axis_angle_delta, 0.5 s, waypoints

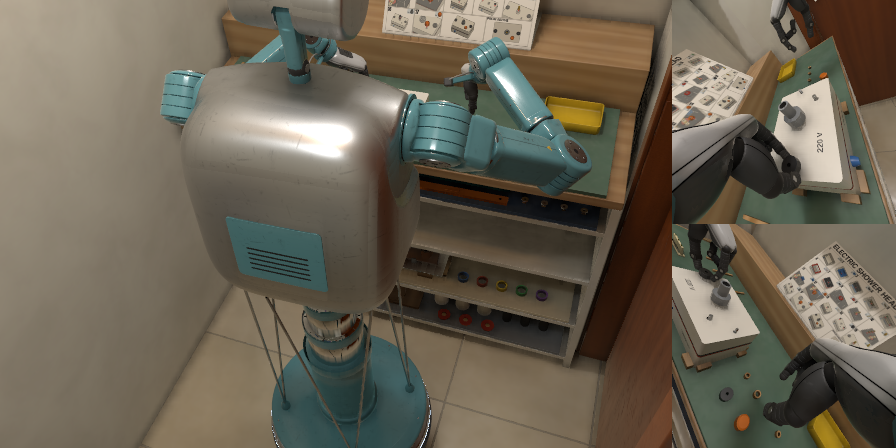R 499 -216 978, 0 0 -100, 94 34 0, 25, tips 15 19 124, 16 75 126, 6 44 74. L 538 95 934, -1 0 -100, -55 84 1, 11, tips 15 -29 124, 16 -66 125, 6 -44 63. Base. Camera -765 -413 1984, 60 29 -74, 32 -94 -10

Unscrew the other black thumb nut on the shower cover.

right position: 0.0 0.0 0.0; rotation: 0.02 0.05 -1.00 0.8; thumb: 0.0 -0.1 0.0; index: 0.0 0.0 0.0; middle: 0.0 0.0 0.0
left position: 0.0 0.0 0.1; rotation: 0.00 0.00 1.00 30.3; gripper: 0.0; thumb: 0.1 -0.9 -0.3; index: 0.1 0.9 -0.2; middle: 0.0 0.0 0.0
